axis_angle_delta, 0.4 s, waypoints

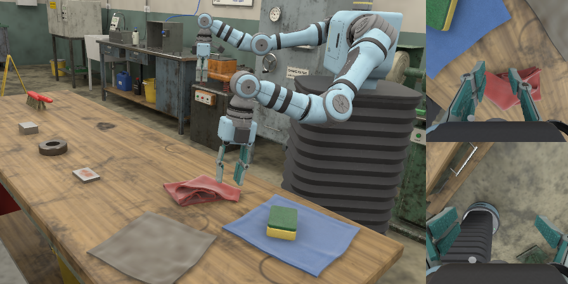R 553 -212 208, 0 0 -100, 0 -100 0, 120. L 434 472 91, 9 8 -99, 95 29 11, 40. Camera 462 1321 484, 2 -94 -34, -100 -4 5

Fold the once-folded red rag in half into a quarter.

right position: 0.0 0.0 0.0
left position: -1.1 -1.9 -0.5; rotation: -0.26 0.18 0.95 31.7
